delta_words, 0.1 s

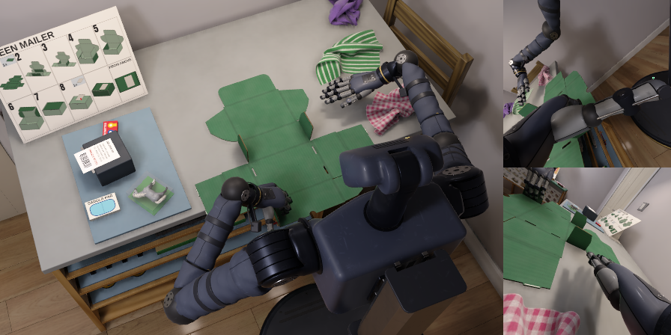R 329 1493 1132, -20 98 -8, -98 -20 -7, 29, tips 56 104 74, 27 143 97, 4 154 102, -18 145 97, -40 123 85. L 61 1479 732, -1 100 4, -94 0 -35, 65, tips 122 -1 32, 21 -80 125, 4 -80 126, -13 -81 122, -33 -82 110. Base. Camera 2307, 0 86 52, 100 0 0

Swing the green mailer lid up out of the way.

R left 18 down 28 away 16 tipleft 1 close 1i500500500m500500500r500500500l500500500 L down 22 near 1 tipaway 0t500500500i500500500m500500501r500500500l500500500
